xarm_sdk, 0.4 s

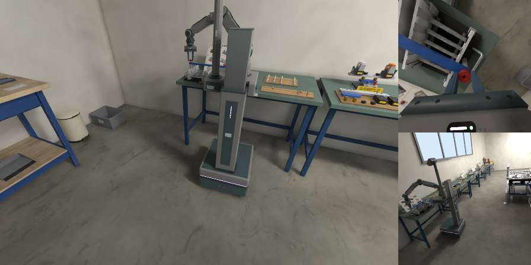R 407 514 173, 0 0 -100, -47 88 0, 28. Base. Camera -1295 -133 569, 78 26 -57, 31 -95 0
arm.set_servo_cartesian([407.3, 513.7, 173.4, -179.9, -0.1, -152.0])
arm.set_gripper_position(220)
base.move(0.0, 0.0, 0.0)

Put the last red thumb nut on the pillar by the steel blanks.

arm.set_servo_cartesian([407.4, 513.9, 165.6, -179.9, -0.1, -164.5])
arm.set_gripper_position(0)
base.move(-0.1, 0.0, 0.0)
